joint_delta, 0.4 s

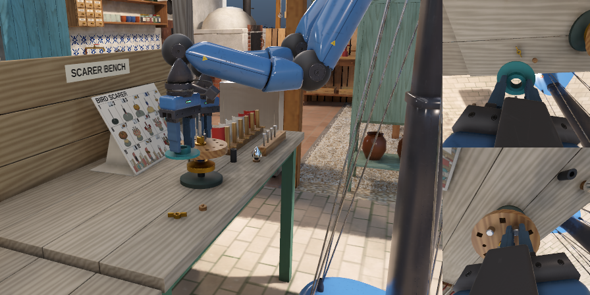R joints -26 32 57 0 -88 77, 564 24 145, 0 0 -100, -77 -64 0, 15. L joints 19 20 86 0 -106 -44, 530 369 205, 0 0 -100, -42 -91 0, 40. Torso joints 839. Base. Camera 241 1270 464, 20 -94 -27, -98 -20 -2

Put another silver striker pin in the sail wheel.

R499501488500511501514 L500500500500500500489 B500500500
